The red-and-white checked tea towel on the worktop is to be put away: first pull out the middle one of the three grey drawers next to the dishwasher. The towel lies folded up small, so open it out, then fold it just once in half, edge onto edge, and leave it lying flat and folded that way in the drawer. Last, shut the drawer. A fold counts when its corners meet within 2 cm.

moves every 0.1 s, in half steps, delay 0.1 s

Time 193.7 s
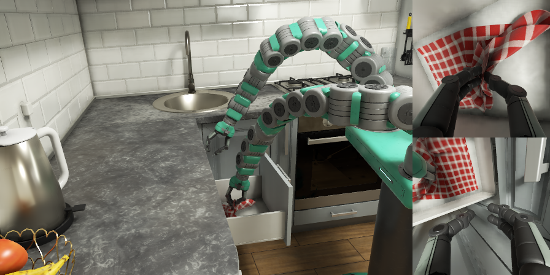C521 R501650601448585495415448502023t500480646i512519646m488519647e564539578 L521708579472595513594530482001t500511647i512494648m488493648e561591538

hold
L500500502
hold
hold
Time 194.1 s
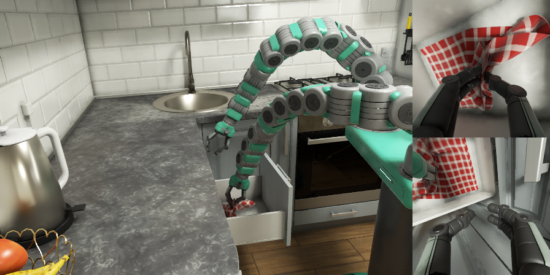C521 R501650601448585495415448502023t500480646i512519646m488519647e564539578 L520707579471595513593531481001t500511647i512494648m488493648e562590538

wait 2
R504488502498500500500t500498500i500502500m500502500 L500490496500498502500
R510474505496502500500t500493500i500507500m500507500 L500476492500498504500
R519452509492506498500t500492499i500508500m500509500 L499456486498496508500
R525436511490508499500 L501442478497494510500
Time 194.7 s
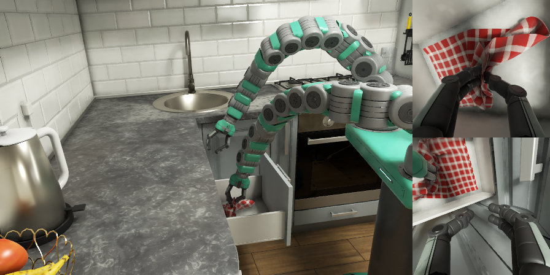C521 R502647601447585494415447503027t500477646i512522646m488521647e564537579 L520705578470594513593532482001t500511647i512494648m488493648e563588539

R527422512490508499500t500497500 L499428476497492512500e538424526
R529420512488508499500 L499426476497492512500e540424530
R527424510486508499500 L499422480497492512500e540426526
R527428508482508499500 L499424474495492512500e539430518
